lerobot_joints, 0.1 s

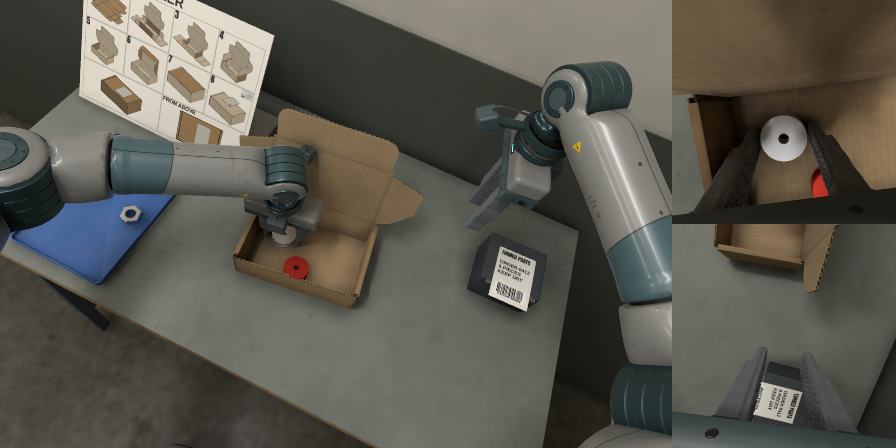R joints 95 47 -80 76 -88 103 -56, 692 -387 236, 0 5 -100, 100 -7 0, 39. L joints 83 3 -96 73 -103 79 -112, 676 -75 17, 13 0 -99, -7 -100 -1, 56. Torso joints 664. Camera 266 -156 806, 51 -2 -86, 20 -97 14
{"right_j1.pos": 95.1, "right_j2.pos": 46.6, "right_j3.pos": -79.5, "right_j4.pos": 75.5, "right_j5.pos": -87.7, "right_j6.pos": 102.8, "right_j7.pos": -56.4, "right_grip.pos": 31, "left_j1.pos": 83.0, "left_j2.pos": 3.2, "left_j3.pos": -95.7, "left_j4.pos": 73.2, "left_j5.pos": -102.5, "left_j6.pos": 79.4, "left_j7.pos": -112.1, "left_grip.pos": 44, "t1.pos": 664.3}

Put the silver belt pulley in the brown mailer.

{"right_j1.pos": 95.1, "right_j2.pos": 46.6, "right_j3.pos": -79.5, "right_j4.pos": 75.4, "right_j5.pos": -87.7, "right_j6.pos": 102.8, "right_j7.pos": -56.4, "right_grip.pos": 31, "left_j1.pos": 83.4, "left_j2.pos": 3.1, "left_j3.pos": -95.6, "left_j4.pos": 73.2, "left_j5.pos": -102.3, "left_j6.pos": 79.7, "left_j7.pos": -112.0, "left_grip.pos": 44, "t1.pos": 664.2}
